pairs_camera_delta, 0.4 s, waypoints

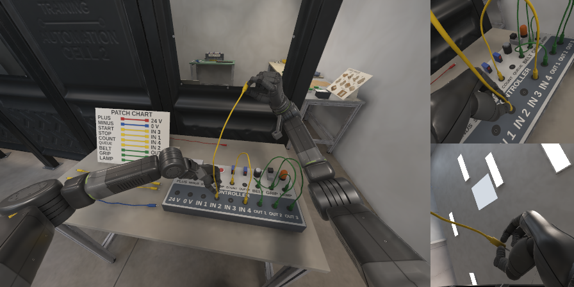R 94 -185 439, -93 -36 2, 6 -20 -98, 2, tips 17 33 107, 19 56 109, 7 45 63, -10 43 56, -22 42 51. L 3 177 553, 27 87 41, -64 48 -60, 0, tips 15 -38 125, 16 -54 126, 6 -45 63, -10 -42 56, -22 -41 51. Base. Head 0 34. Camera 1384, 0 -79 -61

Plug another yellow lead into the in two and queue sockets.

R: position x=+1 y=+1 z=-1 rotation rx=-0.2 ry=+0.2 rz=+0.0 grip=-2 thumb thumb_x=+2 thumb_y=+17 thumb_z=-11 index index_x=+2 index_y=-14 index_z=-10 middle middle_x=+0 middle_y=+0 middle_z=+0 ring ring_x=+0 ring_y=-1 ring_z=+1 little little_x=+0 little_y=+0 little_z=+0 | L: position x=+0 y=+6 z=+4 rotation rx=-0.6 ry=-0.2 rz=+0.2 thumb thumb_x=+1 thumb_y=-14 thumb_z=-5 index index_x=+2 index_y=+14 index_z=-5 middle middle_x=+0 middle_y=+0 middle_z=+0 ring ring_x=-1 ring_y=+0 ring_z=+1 little little_x=+1 little_y=+1 little_z=+1 | base forward=+0 left=+0 turn_left=+0.0 | head pan=-0.1 tilt=+0.0
